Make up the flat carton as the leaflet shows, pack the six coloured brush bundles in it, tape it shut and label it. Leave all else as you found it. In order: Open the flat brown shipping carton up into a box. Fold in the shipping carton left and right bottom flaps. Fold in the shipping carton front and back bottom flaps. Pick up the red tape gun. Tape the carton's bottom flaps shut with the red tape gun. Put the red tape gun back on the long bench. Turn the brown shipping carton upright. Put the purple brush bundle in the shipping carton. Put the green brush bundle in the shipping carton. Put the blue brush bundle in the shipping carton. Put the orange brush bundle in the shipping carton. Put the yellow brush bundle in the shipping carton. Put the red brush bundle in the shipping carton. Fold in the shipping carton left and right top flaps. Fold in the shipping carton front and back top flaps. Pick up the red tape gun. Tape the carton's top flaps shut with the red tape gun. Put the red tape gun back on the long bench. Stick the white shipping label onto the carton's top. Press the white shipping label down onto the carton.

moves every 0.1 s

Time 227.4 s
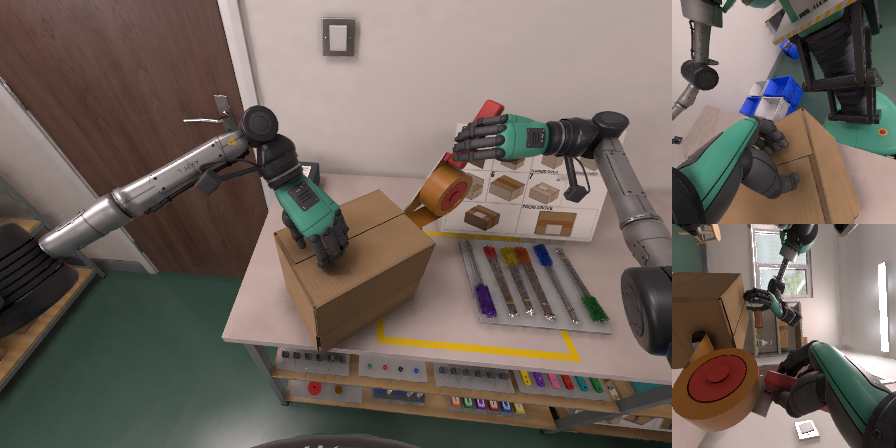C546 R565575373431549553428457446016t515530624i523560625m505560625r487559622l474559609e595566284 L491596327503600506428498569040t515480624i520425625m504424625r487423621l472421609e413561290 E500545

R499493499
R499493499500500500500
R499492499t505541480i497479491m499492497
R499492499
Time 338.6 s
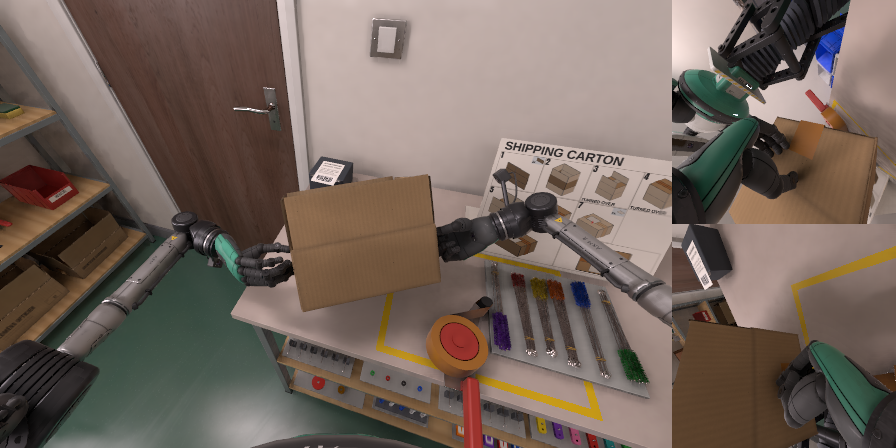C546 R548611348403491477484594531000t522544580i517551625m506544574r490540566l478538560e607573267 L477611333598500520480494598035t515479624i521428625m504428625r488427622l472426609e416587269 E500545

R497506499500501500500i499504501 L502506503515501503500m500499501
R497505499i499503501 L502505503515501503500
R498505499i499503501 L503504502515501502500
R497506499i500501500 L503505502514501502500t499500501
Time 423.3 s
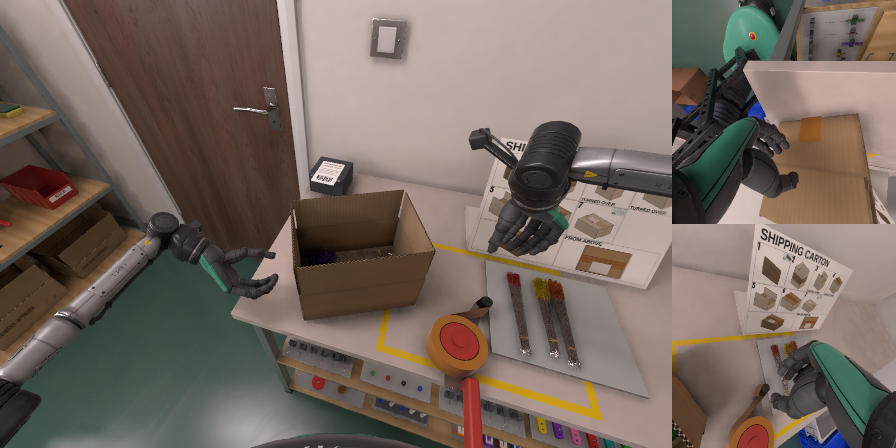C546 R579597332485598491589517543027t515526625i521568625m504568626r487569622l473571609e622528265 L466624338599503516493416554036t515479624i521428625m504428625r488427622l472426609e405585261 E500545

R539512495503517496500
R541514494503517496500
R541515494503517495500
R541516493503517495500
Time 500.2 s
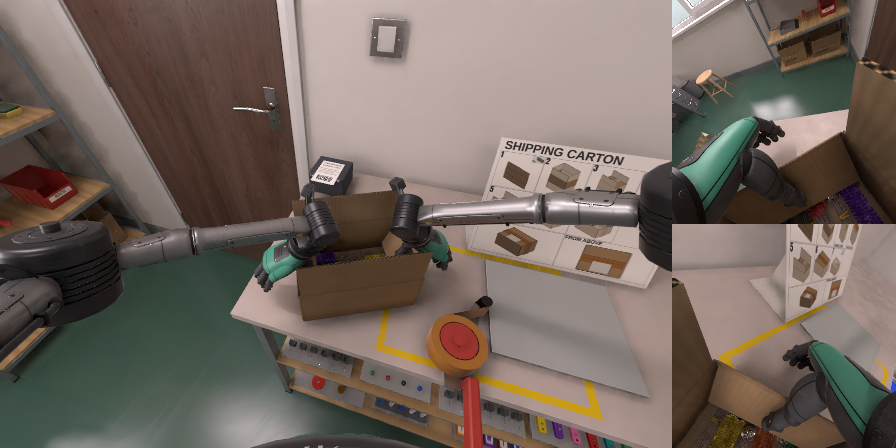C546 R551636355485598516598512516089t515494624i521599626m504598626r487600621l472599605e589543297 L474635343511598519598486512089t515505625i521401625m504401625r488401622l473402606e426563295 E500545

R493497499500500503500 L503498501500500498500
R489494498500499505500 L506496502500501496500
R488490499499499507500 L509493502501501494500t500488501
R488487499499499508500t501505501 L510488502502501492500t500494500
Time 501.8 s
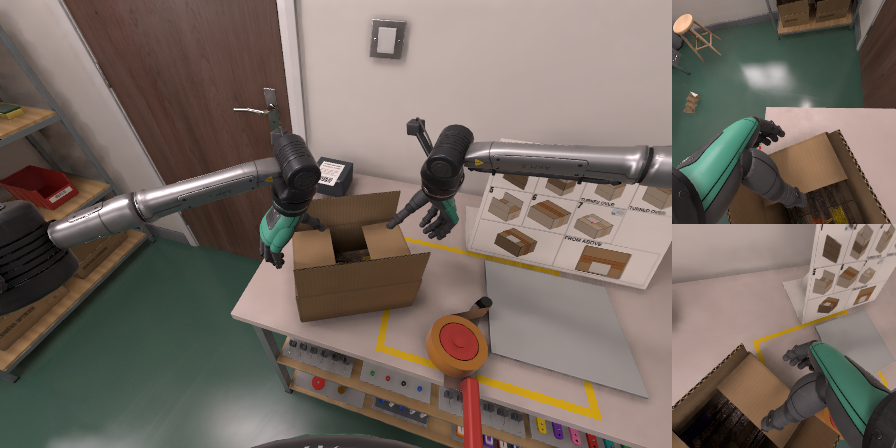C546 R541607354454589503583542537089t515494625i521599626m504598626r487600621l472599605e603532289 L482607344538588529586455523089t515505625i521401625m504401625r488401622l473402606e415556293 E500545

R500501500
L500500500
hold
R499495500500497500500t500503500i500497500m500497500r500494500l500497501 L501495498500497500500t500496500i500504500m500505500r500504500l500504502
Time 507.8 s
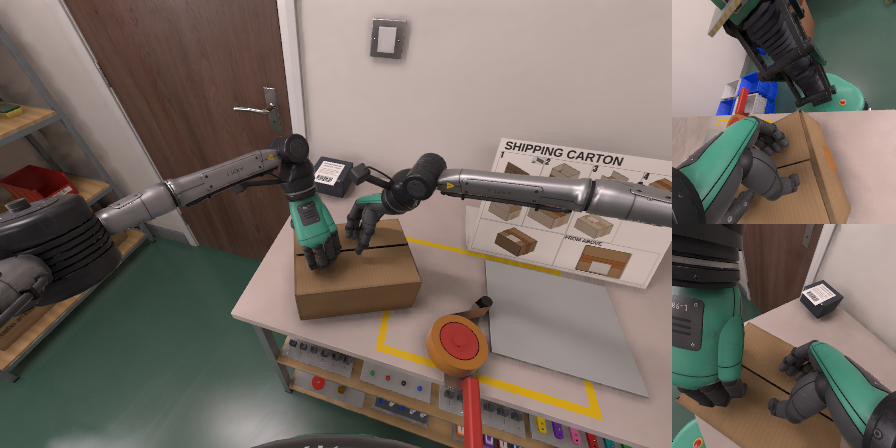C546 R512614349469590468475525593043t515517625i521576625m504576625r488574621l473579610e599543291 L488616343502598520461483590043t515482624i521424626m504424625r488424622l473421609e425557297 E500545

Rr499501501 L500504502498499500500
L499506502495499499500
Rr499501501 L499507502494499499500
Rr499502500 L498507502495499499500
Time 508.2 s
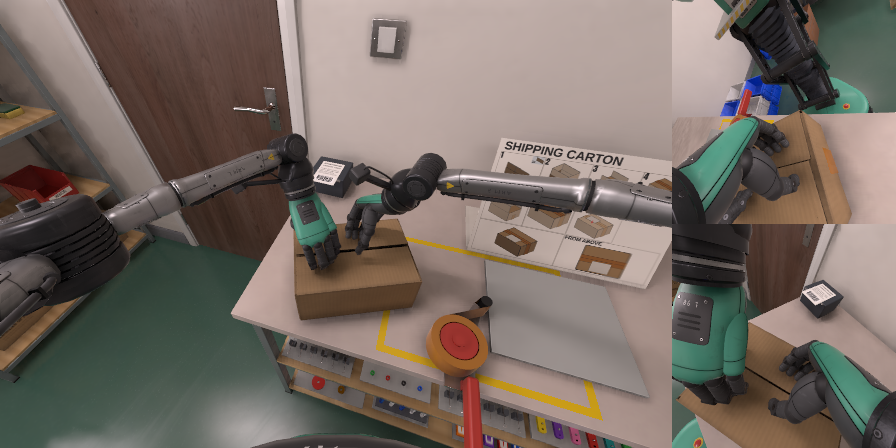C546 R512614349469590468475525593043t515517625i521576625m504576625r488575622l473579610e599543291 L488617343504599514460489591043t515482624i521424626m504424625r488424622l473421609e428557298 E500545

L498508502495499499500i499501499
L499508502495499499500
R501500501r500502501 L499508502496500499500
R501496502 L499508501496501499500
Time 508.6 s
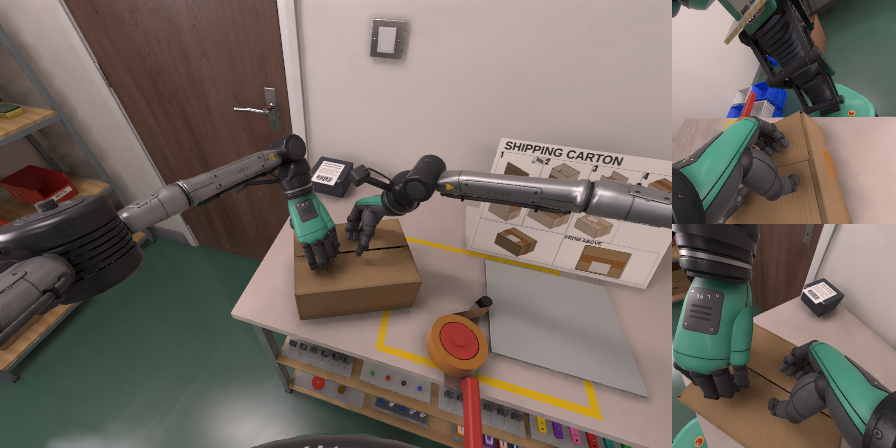C546 R512615348470589467475526593043t515517625i521576625m504576625r487577622l473579610e599543292 L487619343506600507459496591043t515482624i521424625m504424625r488424622l473421609e431558299 E500545

R502492502r501500500 Lt500501501
R504489502
R507485502 Li501501501
R509482503
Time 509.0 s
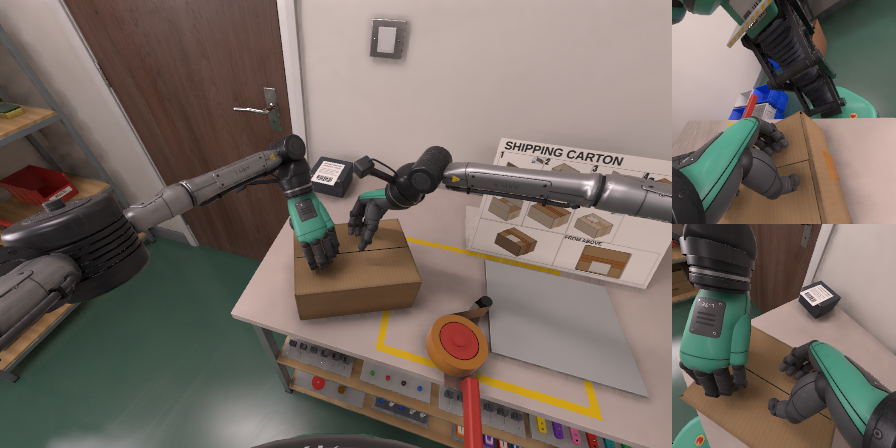C546 R514610349469589467475526593043t515517625i521576625m504576625r488577622l473579610e600542291 L487619343506600504459499591043t515482625i520424625m504424625r488424622l473421609e432558299 E500545

R507488503
L499507501
hold
R499500501 Lt500502500i501501500
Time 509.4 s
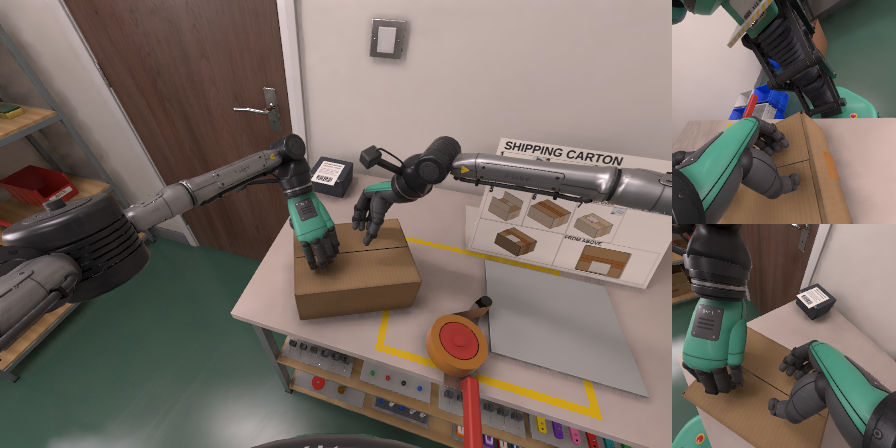C546 R515607349469589467475526593043t515517625i521576625m504576625r488577622l473579610e602540290 L487619344506600504459499591042t515482625i521424626m504424625r488424622l473421609e432558299 E500545

R502499500499501500500t500497500i500503500m500503500r500503500l500502500
R518491498497505501500t500492500i500509500m500508500r500508500l500507500 Li501501500
R535484496494509503500t500487500i500514500m500513500r500513500l500510500
R544483494492512504500t500483500i500517500m500516500r500516500l500512498e528490474
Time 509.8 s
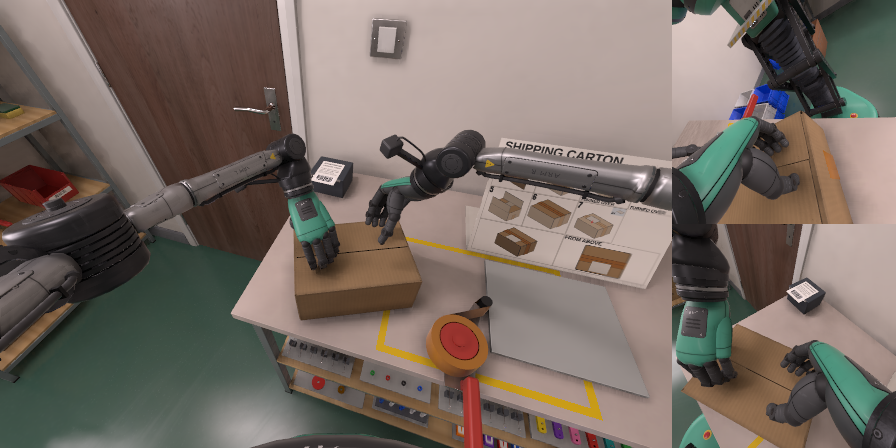C546 R525602348464587465483531594063t515508625i521587626m504586625r488587622l473588609e607539286 L488619344506600504459499591043t516482624i521424625m504424625r488424622l473421609e433558299 E500545

R543487491492513504500t500482500i500517500m500518500r500517500l500512496 Lt499503500
R538492489492513504500t500483498i500513499m500518500r500517500l500511495
R534496488491513505500t500489498m500512500l500508496
R532499486490514505500i500506499l499507496
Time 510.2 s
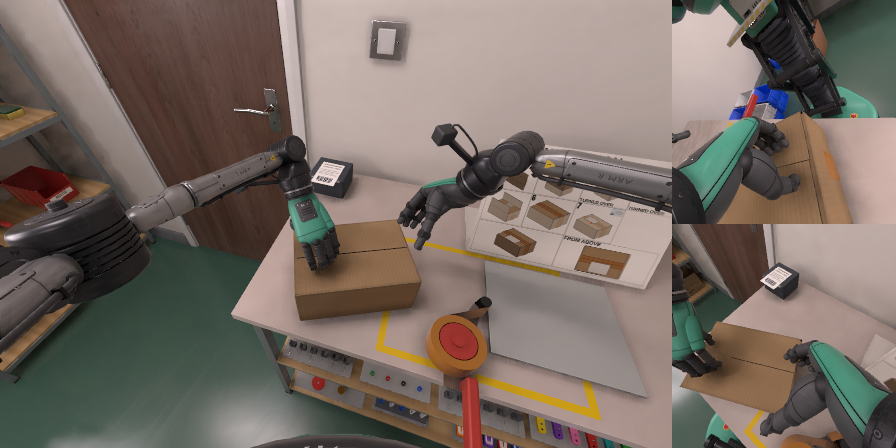C546 R540599343451580464499541591096t515489623i521602625m504606625r488606622l473598606e617537274 L488619344506600504459499591043t516482624i521424625m504424625r488424622l473421609e433558299 E500545

R530501484491514504500l499507497
R528501482491514504500l499506497
R526500481491513504500 Lt498503500
R526500480491513504500
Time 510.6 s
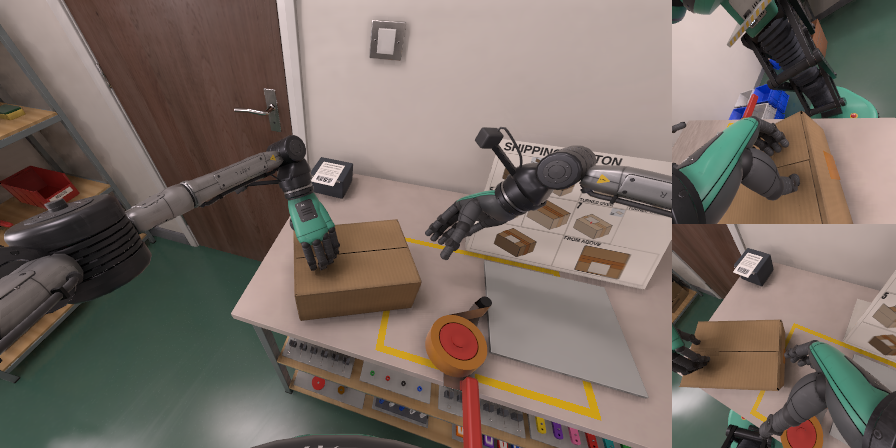C546 R551599335440572465514552584096t515488623i521606624m504606625r488606622l472604602e624537262 L487619344506600504459499591043t515483624i521424625m504424625r488424622l473421609e433558299 E500545

R526501480491514504500
R527501481491514505500
R527501482491513505500
R529501483491513504500 Li500500501
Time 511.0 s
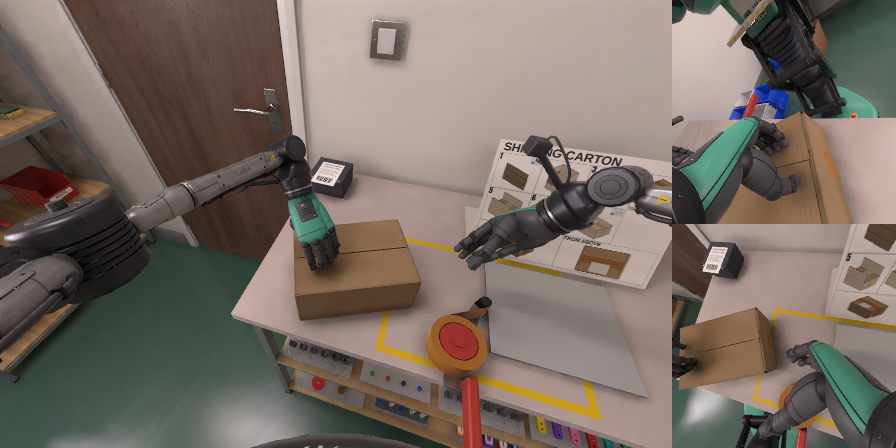C546 R562599327429563470526563573096t515488623i521606624m504606625r488606622l472604602e628535250 L487619344506600504459499591044t515483624i521424625m504424625r488424622l473421609e433558299 E500545

R530503484491513504500
R532506484491514504500
R533510484492514505500
R534512484492514505500 Lt499502501i501500500
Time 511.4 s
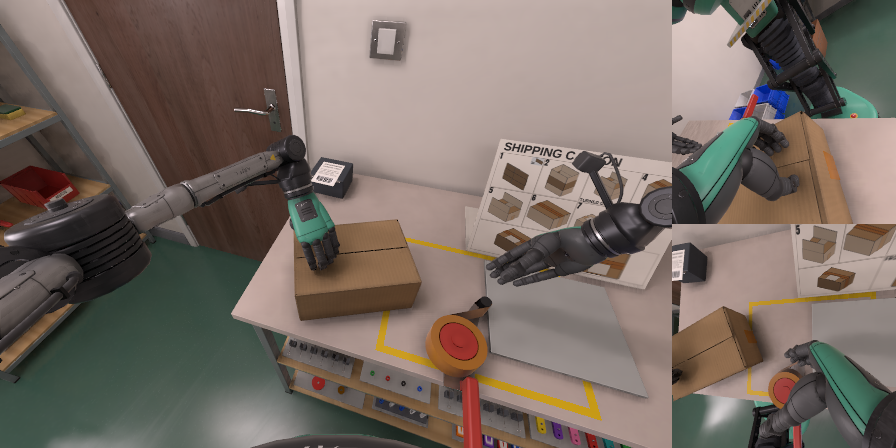C546 R576602320419555479535573559096t515488623i521606624m504606625r488606622l472604602e630534238 L487619344506600504459499591044t514483624i521424626m504424625r488424622l473421609e433558299 E500545

R534515484491513504500e501501478
R535517484491513504500 Lt500501501
R535519484491514504500 Li501499500
R535517486492514504500
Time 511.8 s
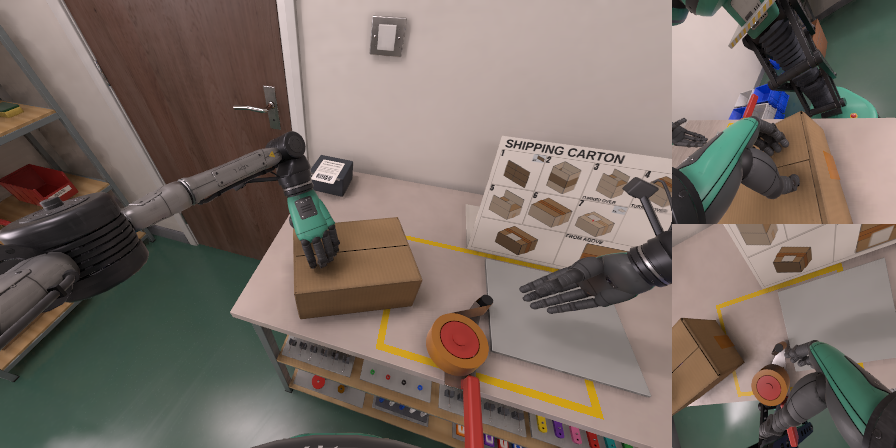C546 R590607313413548489540582541096t515488623i521606624m504606625r488606622l472604602e630532229 L487618343506600504459499591043t515482625i521424625m504424625r488424622l473421609e432557299 E500545

R532518487492513504500
R520513491494508503500 L499507500t500502500
hold
hold
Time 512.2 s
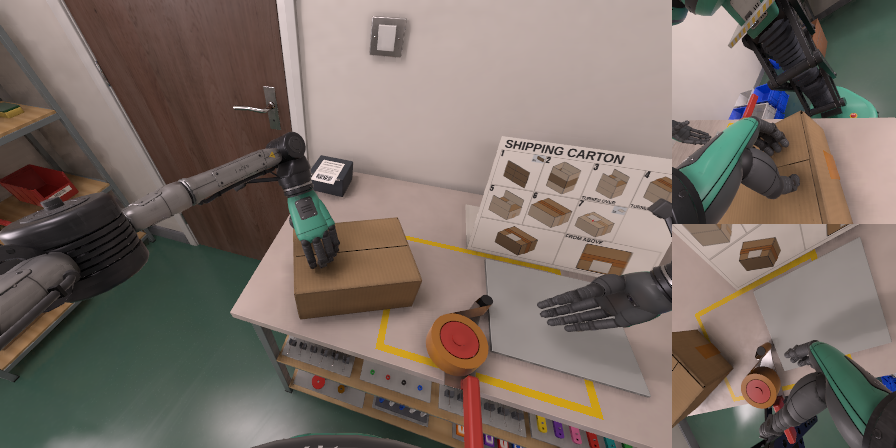C546 R597611310410544495540586532096t515488623i521606624m504606625r488606622l472604602e630531227 L487618343506600504459499591043t515483625i521424625m504424625r488424622l473421609e432557299 E500545

Lt499502499
hold
Li500500501
R499500502
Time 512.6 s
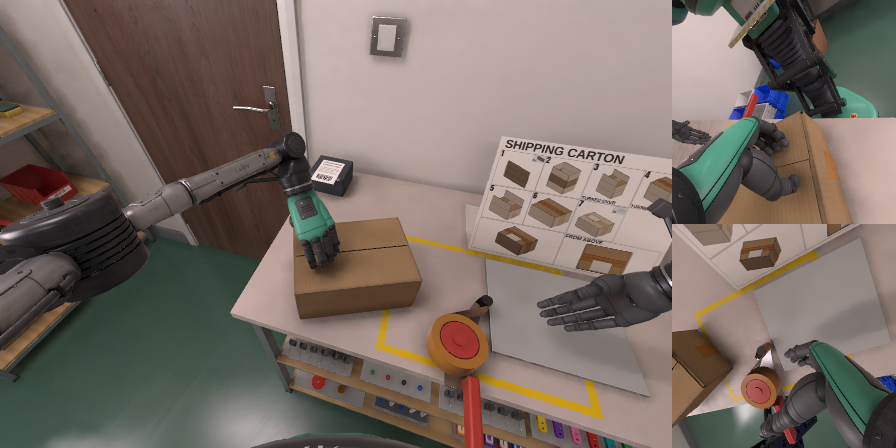C546 R597611310411544495541585532096t515488623i521606624m504606625r488606622l472604602e630531227 L487618343506600504459499591044t515483624i521424625m504424625r488424622l473421609e432557299 E500545

R499500503
Li500499500
Lt500501501
hold
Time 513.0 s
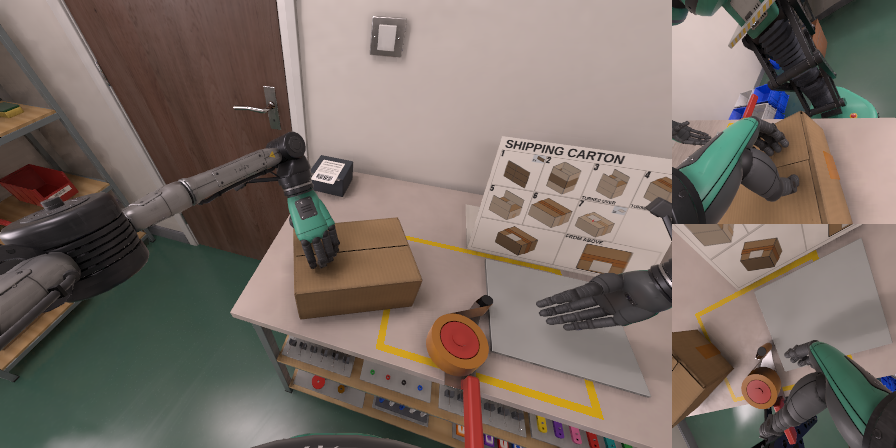C546 R597611310411545495541585532096t515488623i521606624m504606625r488606622l472604602e630531227 L487618343506600504459499591044t515483624i521424625m504424625r488424622l473421609e432557299 E500545

hold
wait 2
B500501500
L499507500500499500500t501501500 B500502498
L499507500 B500503497
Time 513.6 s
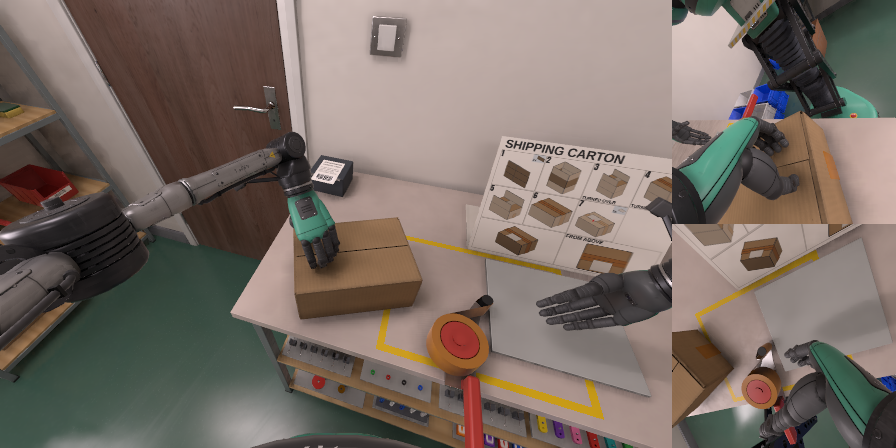C546 R597611310411544495541585532096t515488623i521606624m504606625r488606622l472604602e630531227 L487618343506600504459499591043t514483624i521424625m504424625r488424622l473421609e432558299 E500545

L499507499501499500500 B500504496
L500507499501499501500 B501505494
L499507499 B501507493
L500507499500498501500 B501508492
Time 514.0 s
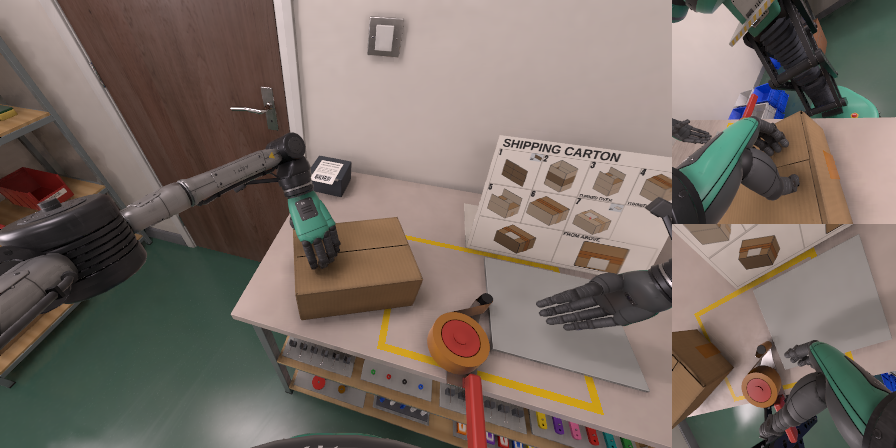C546 R597611310411544495541585532096t515488623i521606624m504606625r488606622l472604602e630531228 L488618343506600505458498591044t515483624i521424625m504424625r488424622l473421609e431558299 E500545

B500508491
L499507498500498500500 B501509490
L500507498501497500500 B501510489
L500507498501497500500 B501511487
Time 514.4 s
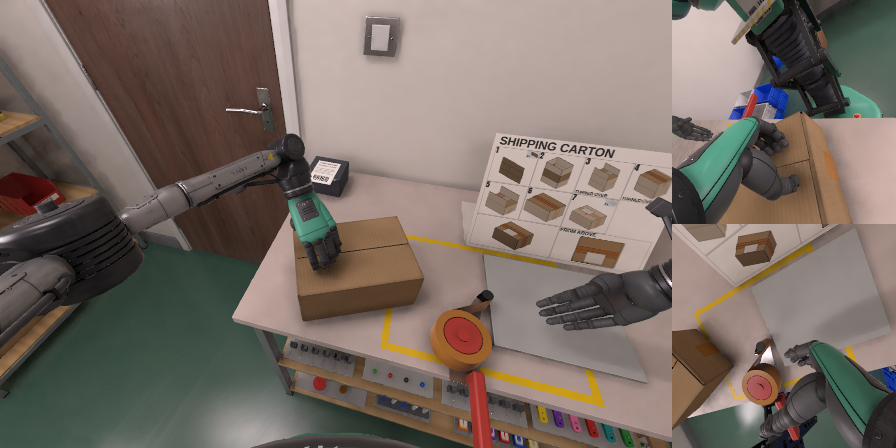C546 R597611310411544495541585532096t515488623i521606624m504606625r488606622l472604602e630531228 L488618342506600505455498589044t515483624i521424625m504424625r488424622l473421609e430558298 E500545

L500507498500497500500 B501512486
L501507498500497501500 B501513486
L501507498500497501500t501501500i500500501 B501514486
L501507498501497501500 B502514484
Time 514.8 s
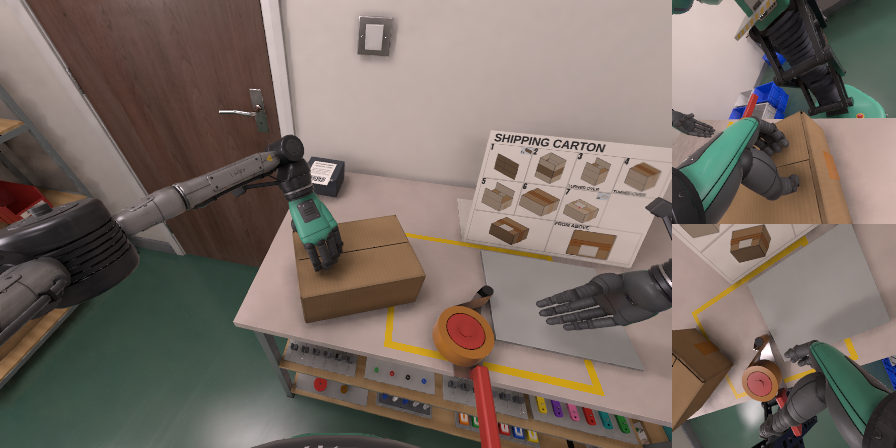C546 R597611310411545495541585532096t515488623i521606624m504606625r488606622l472604602e630531227 L489618341506600505451499587044t515483624i521424625m504424625r488424622l473421609e429559298 E500545

L500507497501497500500t502501500 B502515483
L500507498500496500500 B502515483
L501508498500496500500 B501516483
L501508497500496501500 B502517482
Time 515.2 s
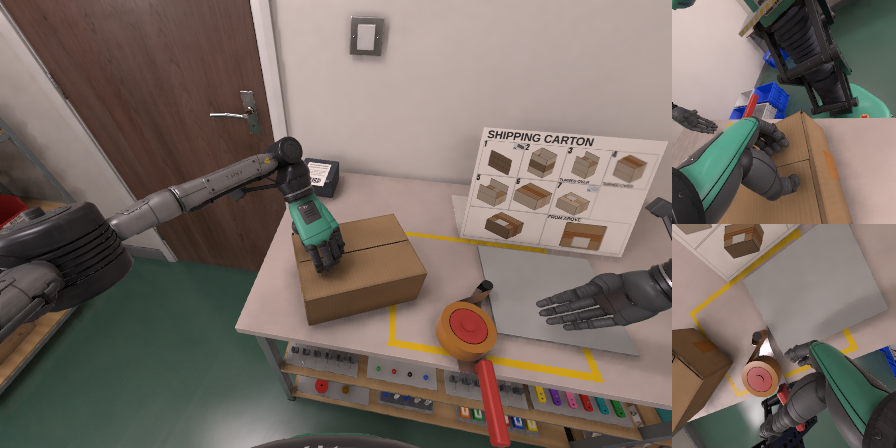C546 R597611310411545495541585532096t515488623i521606624m504606625r488606622l472604602e630531227 L490618340506600505447499585043t515483624i521424626m504424625r488424622l473421609e427559297 E500545

L502507497501496501500t501501501 B501517481
L501507497501496501500 B502517481
L501508497500496500500t501500501i500499500 B502518481
L502508497500496500500 B502518481
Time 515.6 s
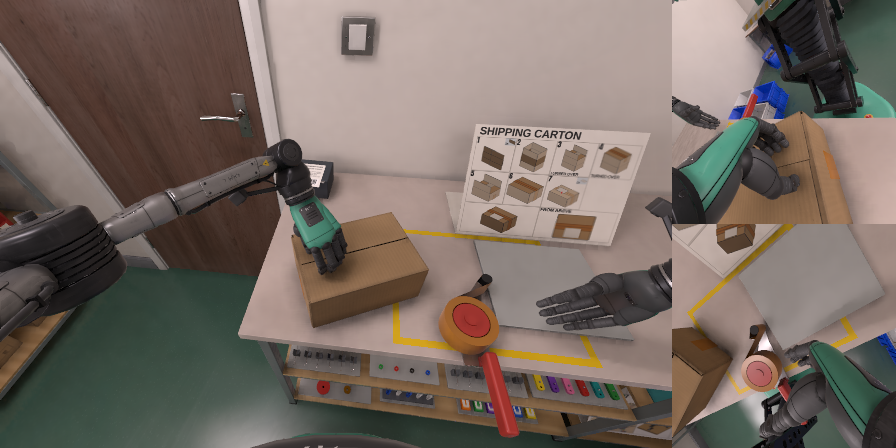C546 R597611310411544495541585532096t515488623i521606624m504606625r488606622l472604602e630531228 L491618339505600506443499582043t515483625i521424626m504424625r488424622l473421609e425560296 E500545

L501507498500496501500 B501518480
L501507497501496501500 B502518480
L502507497501496501500 B502518480
L502507497500496500500t501500500 B502517481
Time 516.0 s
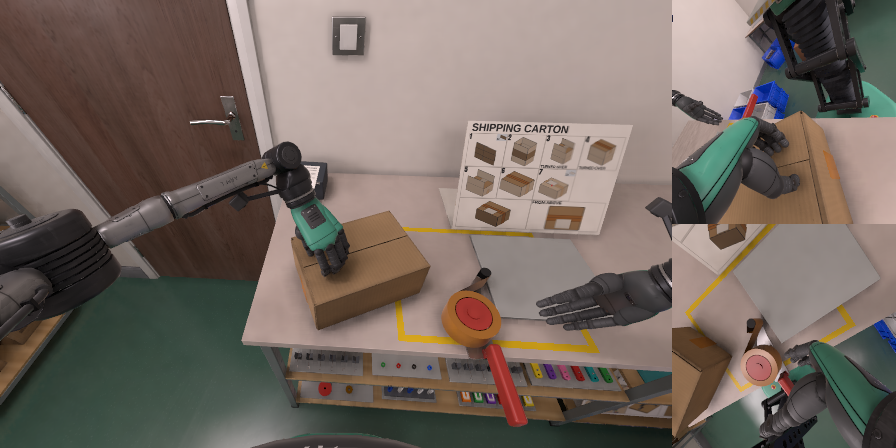C546 R597611310411545495541585532096t515488623i521606624m504606625r488606622l472604602e630531228 L492618338505600506438498578043t515482625i521424625m504424625r488424622l473421609e424561295 E500545

L502507498500496500500t501501499 B502518481
L502507497500496501500 B502518481
L502507498500496501500 B501517481
L502507497500496501500 B501516481
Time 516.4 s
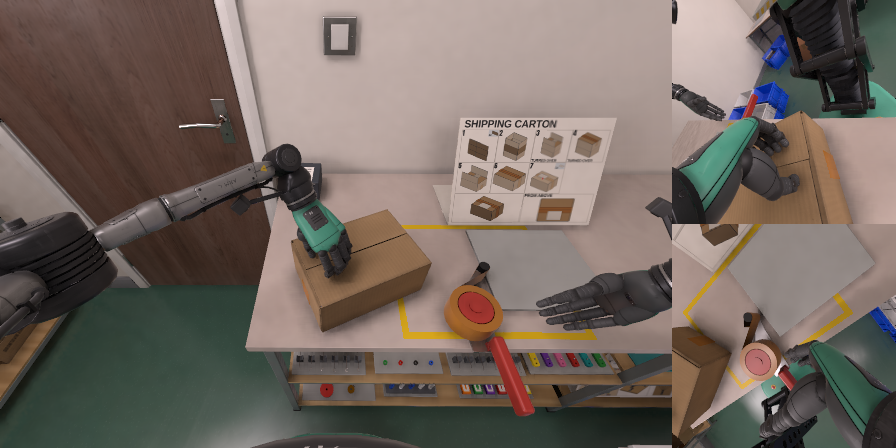C546 R597611310411545495541585532096t515488623i521606624m504606625r488606622l472604602e630531227 L494618337505600506434499575044t515483624i521424625m504424625r488424622l473421609e423561295 E500545

L502507497501496501500 B502516482
L502507497501496501500 B502516483
L502507498500497500500t501499500 B502516483
L501507499500497500500 B501515483
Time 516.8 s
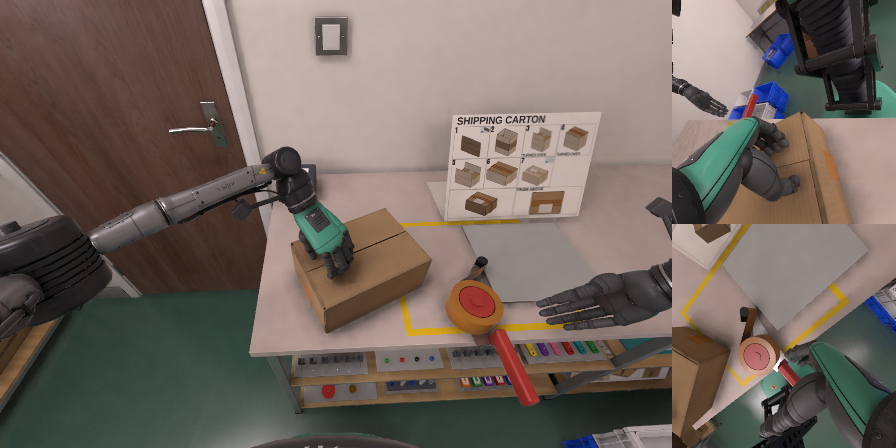C546 R597611310411545495541585532096t515488623i521606624m504606625r488606622l472604602e630531227 L495618336504600506430499571044t515483624i521424625m504424625r488424622l473421609e421562294 E500545

L501507498500497501500t501499501 B501514484
L502507498501497501500 B501513486
L502507498500497501500 B502513486
L501507499500497501500 B501512487
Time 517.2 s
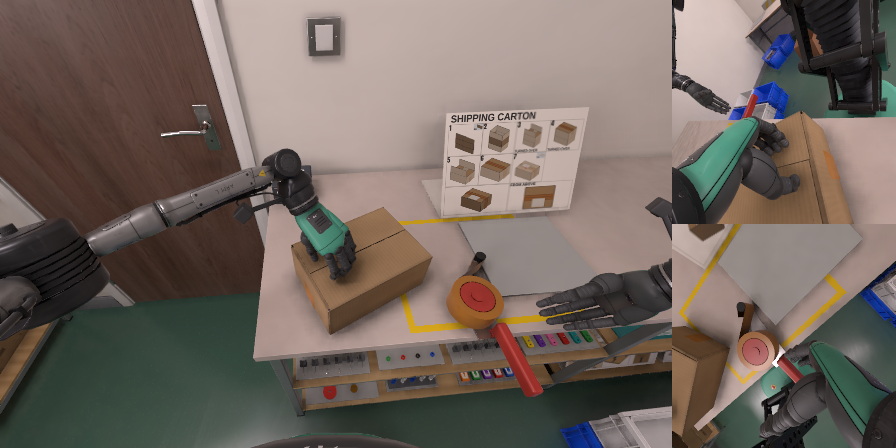C546 R597611310411545495541585532096t515488623i521606624m504606625r488606622l472604602e630531228 L495618335504600506427499568044t515483625i521424625m504424625r488424622l473421609e421562294 E500545

L501507499500497501500 B501511488
L501507499i499499500 B501510489
L501507498500498501500 B501509490
L501507499 B500508491
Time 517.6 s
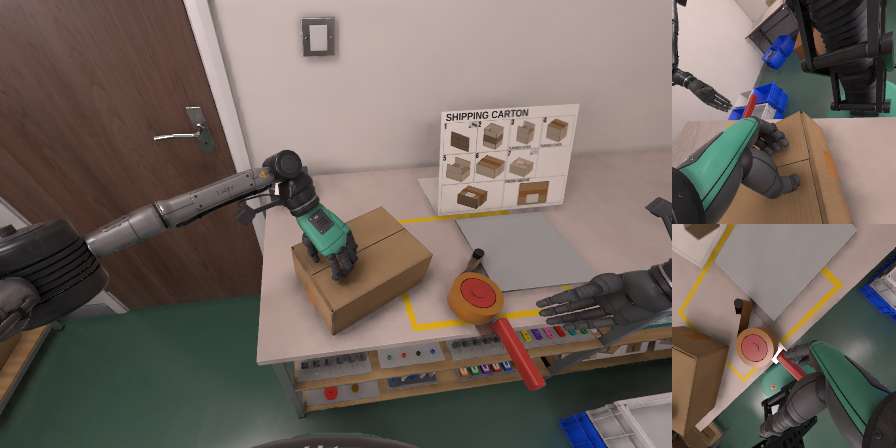C546 R597611310411545495541585532096t515488623i521606624m504606625r488606622l472604602e630531227 L496618335504600506425499566043t515482625i521424625m504424625r488424622l473421609e420562293 E500545

L501507499501498500500t500500499 B501507492
B501506493
Lt500499500 B500505495
L501507500500499501500 B500504496
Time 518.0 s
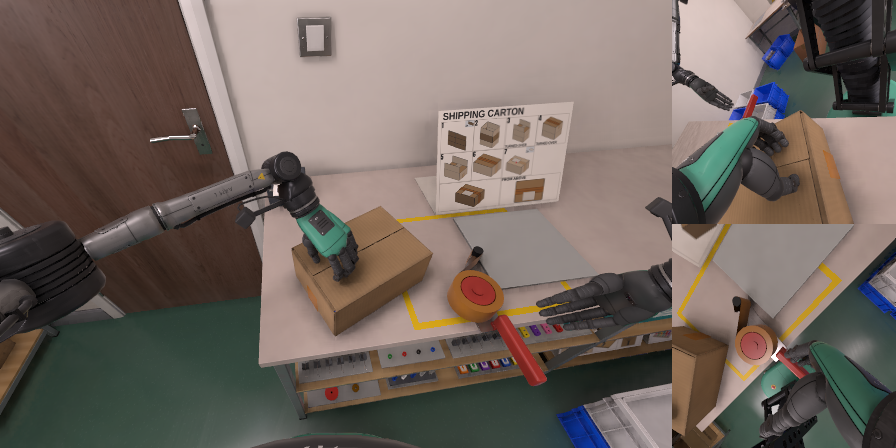C546 R597611310411545495541585532096t515488623i521606624m504606625r488606622l472604602e630531227 L497618334504600507424499565044t515482624i521423625m504424625r488424622l473421609e420562293 E500545

B500503497
L500507499500499501500
L500507500i500500501
hold
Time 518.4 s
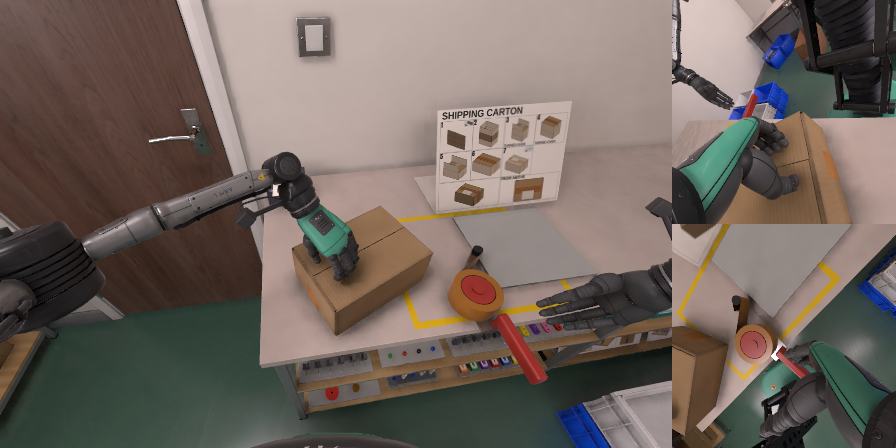C546 R597611310411545495541585532096t515488623i521606624m504606625r488606622l472604602e630531227 L497618334504600507423499564043t515482625i521424625m504424625r488424622l473421609e420562293 E500545

Lt501500500
hold
hold
L500500501500500500500
hold
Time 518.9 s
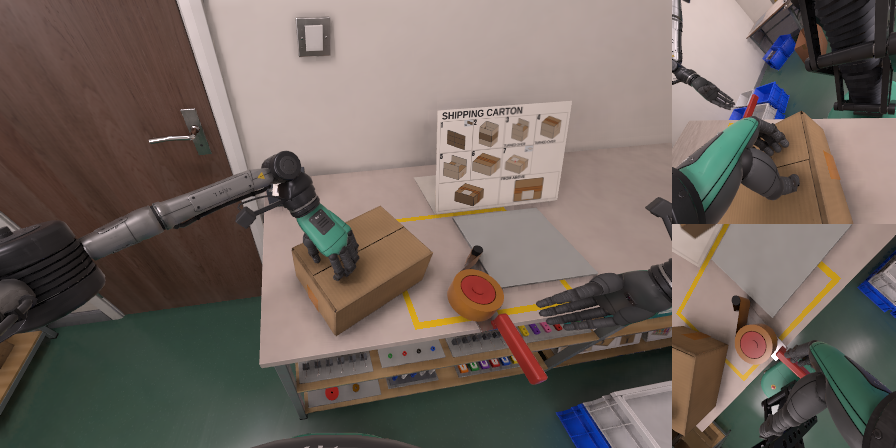C546 R597611310411545495541585532096t515488623i521606624m504606625r488606622l472604602e630531227 L497617334504600506423499564043t515483624i521424626m504424625r488424622l473421609e420562293 E500545

hold
hold
Lt499500500
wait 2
Li500500499
hold
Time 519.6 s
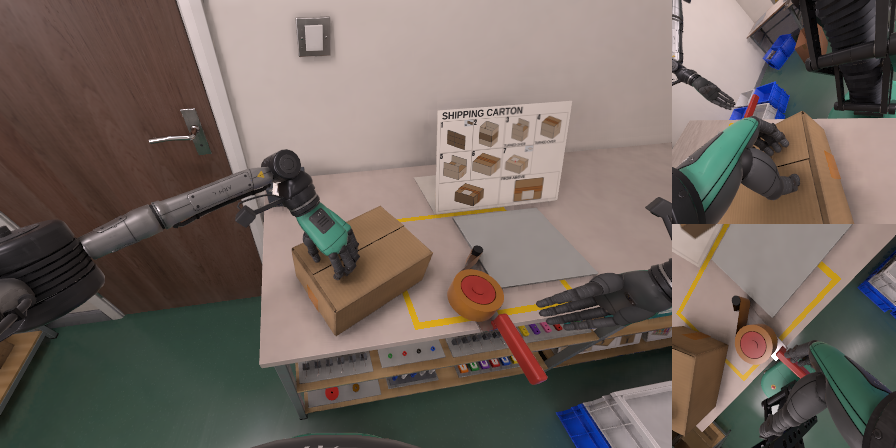C546 R597611310411545495541585532096t515488623i521606624m504606625r488606622l472604602e630531227 L497617334504600507423499564044t516483624i521423625m504424625r488424622l473421609e419562293 E500545

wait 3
Lt498500500
hold
Li500501501
hold
hold
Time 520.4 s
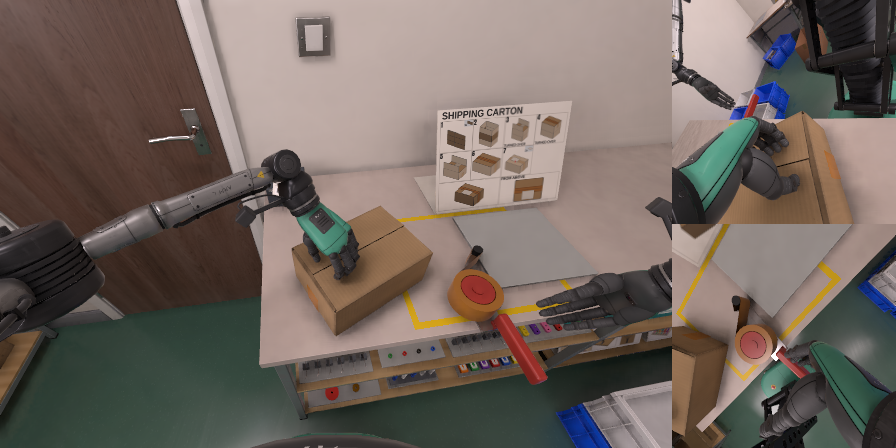C546 R597611310411545495541585532096t515488623i521606624m504606625r488606622l472604602e630531227 L497617334504600507423499564044t515483624i521423626m504424625r488424622l473421609e419562293 E500545

Li500501500
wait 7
Li499502500
hold
hold
hold
hold
hold
hold
Li500501499
hold
Lt499499500
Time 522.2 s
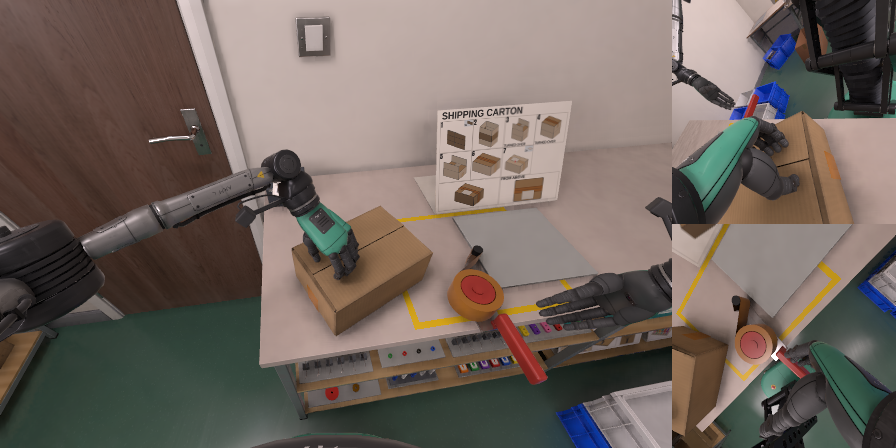C546 R597611310411545495541585532096t515488623i521606624m504606625r488606622l472604602e630531227 L497617334504600507423499564044t515483624i521424625m504424625r488424622l473421609e419562293 E500545

Li501502500
hold
Lm501500500
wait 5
Li500502501
hold
hold
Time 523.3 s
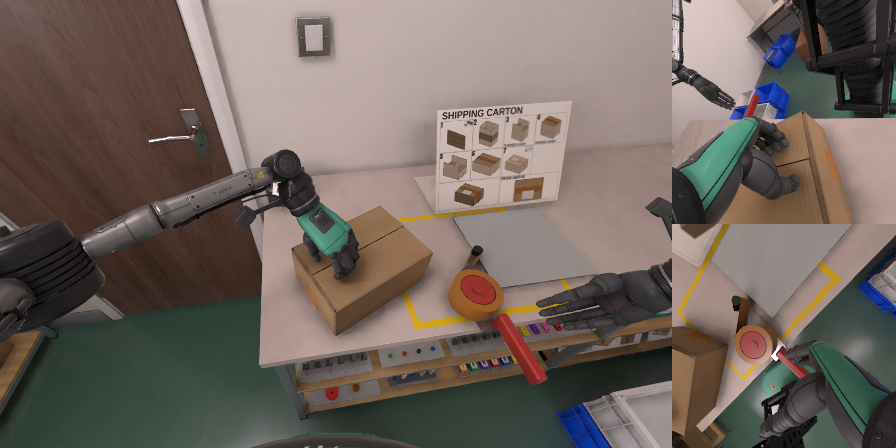C546 R597611310411545495541585532096t515488623i521606624m504606625r488606622l472604602e630531227 L497617334504600507423499564043t515483624i521424626m504424625r488424622l473421609e419562293 E500545

Lt500499499i499502500
hold
hold
Lt500499500
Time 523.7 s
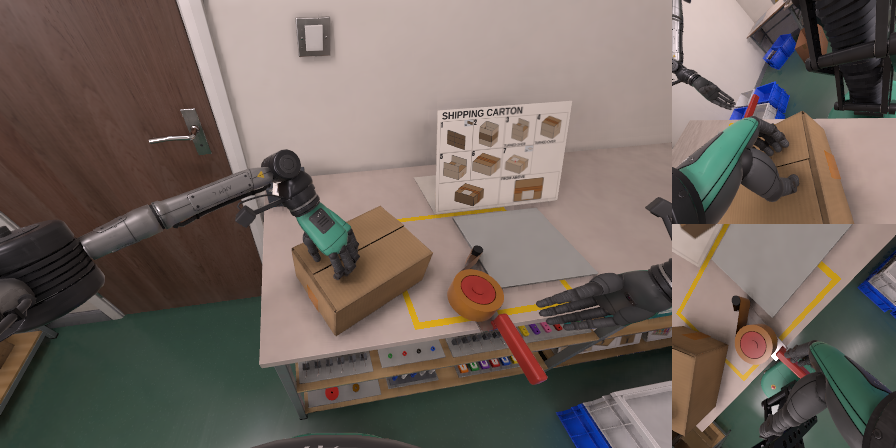C546 R597611310411545495541585532096t515488623i521606624m504606625r488606622l472604602e630531227 L497617334504600507423499564044t514483624i521424626m504424625r488424622l473421609e419562293 E500545

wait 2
Li500502499
hold
Lt501499501
hold
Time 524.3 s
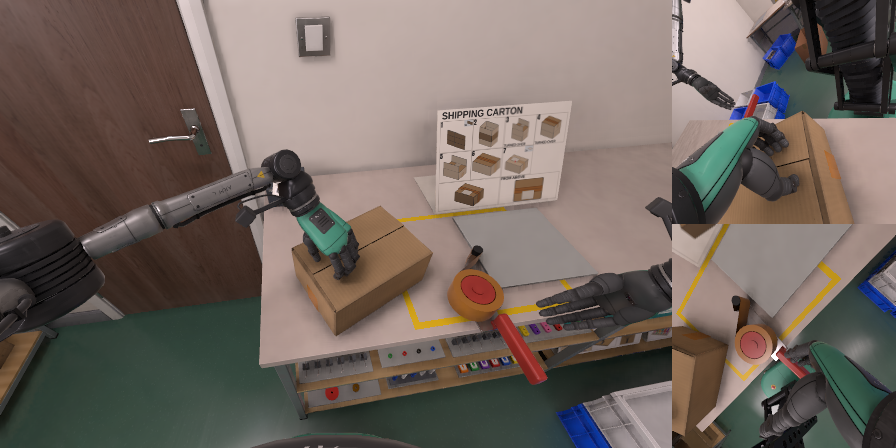C546 R597611310411545495541585532096t515488623i521606624m504606625r488606622l472604602e630531227 L497617334504600507423499564043t515483624i521424625m504424625r488424622l473421609e419562293 E500545

hold
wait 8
Li500501501
hold
hold
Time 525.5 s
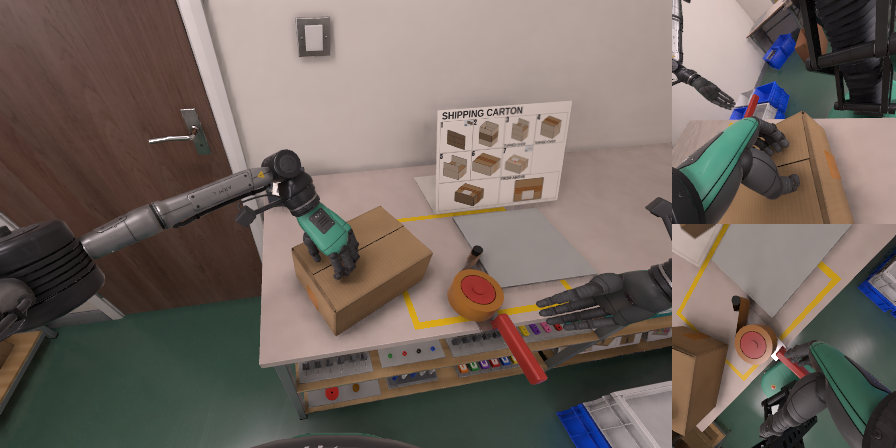C546 R597611310411545495541585532096t515488623i521606624m504606625r488606622l472604602e630531227 L497617334504600507423499564043t515482625i521424626m504424625r488424622l473421609e419562293 E500545

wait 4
Lt501500499i500501499
hold
hold
Li500501500
hold
hold
R501510498 Lt501499501
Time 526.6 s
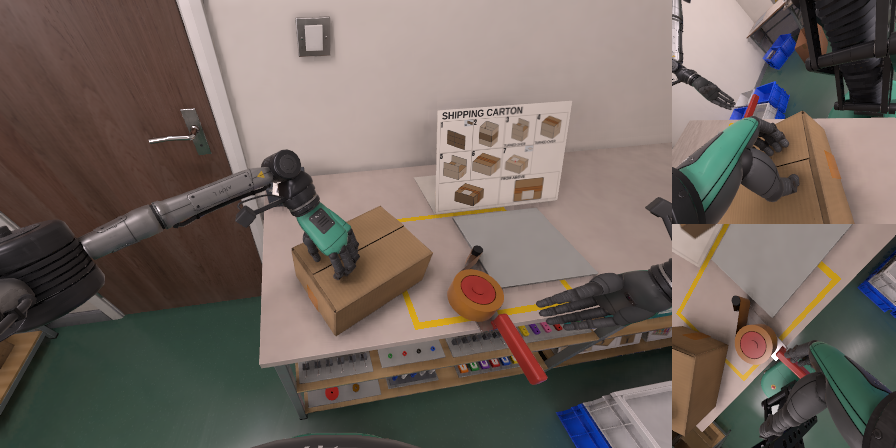C546 R597611310411545495541585532096t515488623i521606624m504606625r488606622l472604602e630531227 L497617335504600507423499564044t515483624i521424625m504424625r488424622l473421609e419562293 E500545

R503524495
R504534493
R503535494500499500500
R502533495
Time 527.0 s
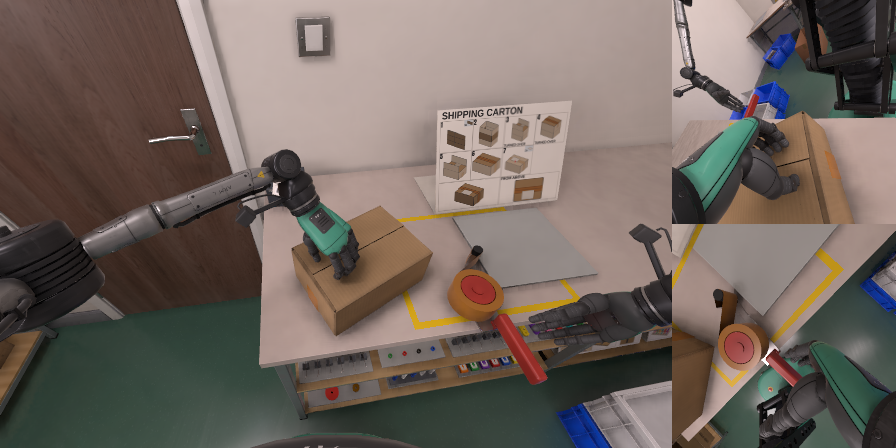C546 R598625308410544494540586533096t515488623i521606624m504606625r488606622l472604602e630533231 L497617335504600507423499564043t515482625i521424625m504424625r488424622l473421609e419562293 E500545

R500532497
R497531498500500499500
R493531498
R490529498
